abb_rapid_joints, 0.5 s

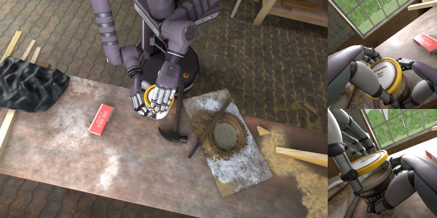R joints 76 27 22 119 130 52 -115, 543 -492 40, 84 35 -41, 46 -87 20, 97, tips 16 -10 140, 22 104 140, 5 100 141, -13 95 136, -27 99 121. L joints -43 78 36 52 -77 39 48, 541 -491 110, 6 -18 -98, -67 72 -17, 114, tips 14 17 140, 21 -112 139, 4 -113 140, -13 -111 136, -28 -106 121. Torso joints 416. Camera 821 -729 757, -30 31 -90, 55 83 10
T_ROB_R: MoveAbsJ [76.4,27.4,21.7,119.0,129.6,51.7,-115.1], vmax, fine, tool0;
T_ROB_R: g_MoveTo 96.6;
T_ROB_R: Set_thumb [16.2,-9.8,140.4];
T_ROB_R: Set_index [21.8,103.6,140.5];
T_ROB_R: Set_middle [4.9,100.0,140.6];
T_ROB_R: Set_ring [-13.0,94.9,136.2];
T_ROB_R: Set_little [-27.1,99.0,121.0];
T_ROB_L: MoveAbsJ [-42.7,78.2,36.4,52.2,-76.6,39.2,47.6], vmax, fine, tool0;
T_ROB_L: g_MoveTo 114.1;
T_ROB_L: Set_thumb [13.9,16.8,140.0];
T_ROB_L: Set_index [21.5,-111.9,139.0];
T_ROB_L: Set_middle [3.6,-112.7,140.0];
T_ROB_L: Set_ring [-13.1,-111.1,135.5];
T_ROB_L: Set_little [-27.8,-106.1,120.8];
Set_torso [416.1];

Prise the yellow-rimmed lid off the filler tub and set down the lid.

T_ROB_R: MoveAbsJ [76.7,24.3,22.0,117.7,129.4,49.7,-111.7], vmax, fine, tool0;
T_ROB_R: g_MoveTo 81.5;
T_ROB_R: Set_thumb [15.4,18.8,141.2];
T_ROB_R: Set_index [21.3,83.6,141.5];
T_ROB_R: Set_middle [4.7,90.9,140.6];
T_ROB_R: Set_ring [-13.0,93.0,136.2];
T_ROB_L: MoveAbsJ [-42.6,74.1,37.2,54.5,-74.8,41.4,46.9], vmax, fine, tool0;
T_ROB_L: g_MoveTo 99.1;
T_ROB_L: Set_thumb [12.1,-11.5,145.1];
T_ROB_L: Set_index [20.3,-97.5,141.8];
T_ROB_L: Set_middle [4.5,-95.5,140.9];
T_ROB_L: Set_ring [-12.0,-105.1,136.5];
T_ROB_L: Set_little [-28.0,-107.6,120.4];
